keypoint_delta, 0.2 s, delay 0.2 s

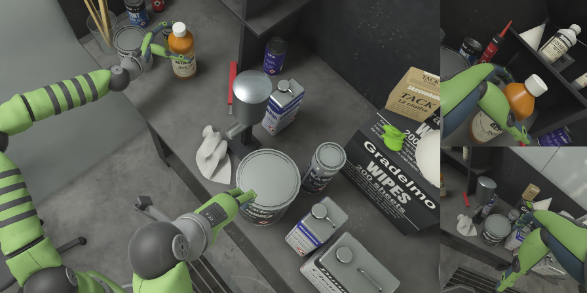R -7 759 155, 0 100 0, 77 0 64, 118, tips 15 -28 141, 23 110 144, 6 110 144. L -116 1027 786, 91 31 27, 28 0 -96, 118, tips 15 26 141, 23 -109 144, 6 -110 144. Camera 1182, 0 92 39, 100 0 0

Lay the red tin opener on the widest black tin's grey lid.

R500500500500500500500500500 L466488490t500501500i500500500m500500500
